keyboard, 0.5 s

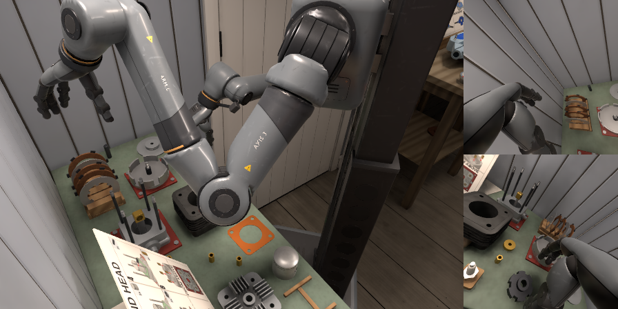R -120 649 772, 0 100 0, -91 0 -42, 78, tips 17 0 123, 28 93 125, 6 94 125, -13 40 67. L -303 377 565, 0 100 0, 93 0 -36, 96, tips 17 13 122, 29 -106 123, 6 -107 125, -18 -107 121. Base. Camera 743, -1 66 75, 100 2 0

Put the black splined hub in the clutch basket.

R> a1 f36 s3 x1
